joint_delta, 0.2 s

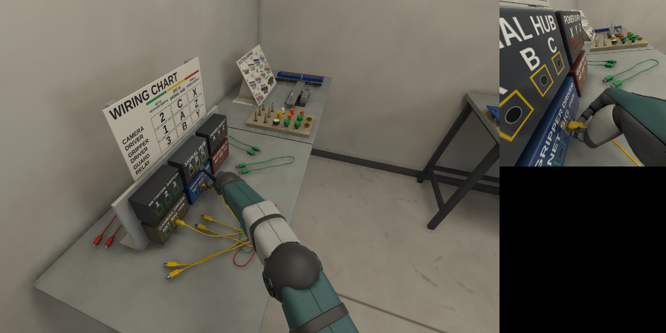R joints -69 71 42 21 72, 323 805 49, -38 62 -69, 92 30 -23, 2, tips 15 35 124, 16 59 125, 7 45 63. Torso joints 600. Base. Head 46 41. Camera -1 234 710, 53 54 -66, 72 -70 0

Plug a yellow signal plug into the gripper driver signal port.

R502491517493500498t509536481i508465480m500500499 B500500500 E500500
